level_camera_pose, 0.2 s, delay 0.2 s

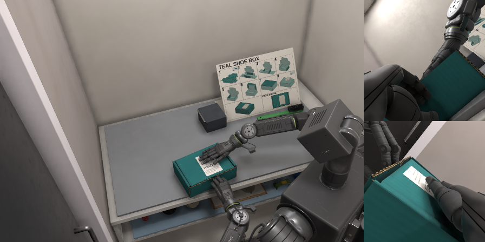R 59 1156 986, -34 93 -16, -88 -37 -31, 26, tips 47 87 62, 22 120 81, 4 132 82, -15 122 81, -34 104 71. L 60 1151 868, -28 59 76, 20 81 -55, 20, tips 13 -23 105, 17 -55 106, 3 -56 105, -11 -55 102, -23 -57 92. Base. Camera 1203, -6 67 74, 100 9 0
R515789496466593484412463469026t500500500i500500500m500500500r500500500l500500500 L515788467472559576520581445020t500500500i500500500m500500500r500500500l500500500 B500500500

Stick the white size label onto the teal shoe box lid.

R515789494466593484412462470025t500500499m500497504r501499501l500501499 L514788469472559576520581445020m500499501
